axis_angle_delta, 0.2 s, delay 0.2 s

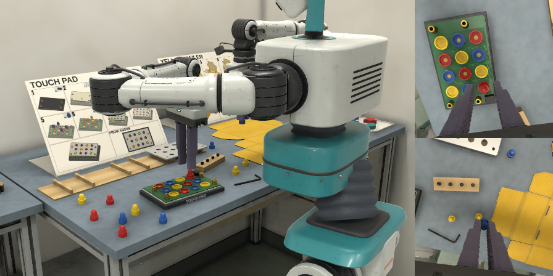R 358 -139 975, 0 0 -100, 0 -100 0, 12. L 375 104 890, 0 0 -100, 97 -23 0, 34. Base. Camera -446 1027 1354, 60 -74 -30, -78 -63 0

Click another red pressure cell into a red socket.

right position: 0.0 0.0 0.0; gripper: 0.0
left position: 2.1 6.2 1.1; rotation: 0.32 0.95 0.02 0.2
base: 0.0 0.0 0.0
